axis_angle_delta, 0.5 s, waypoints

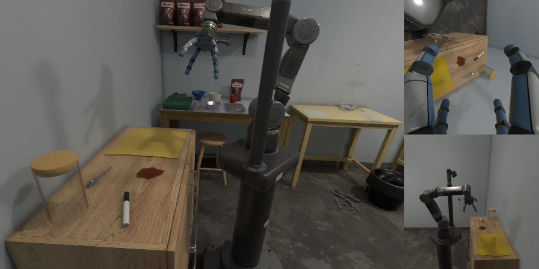R 200 227 1192, -29 52 -80, 22 85 48, 150, tips 0 -86 147, 86 0 147, 0 86 147, -86 0 147. Camera -405 785 1258, 66 -64 -39, -68 -73 4

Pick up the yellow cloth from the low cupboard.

position: 15.1 6.7 -14.8; rotation: -0.89 -0.43 0.13 23.3; index: 0.0 0.0 0.0; ring: 0.0 0.0 0.0
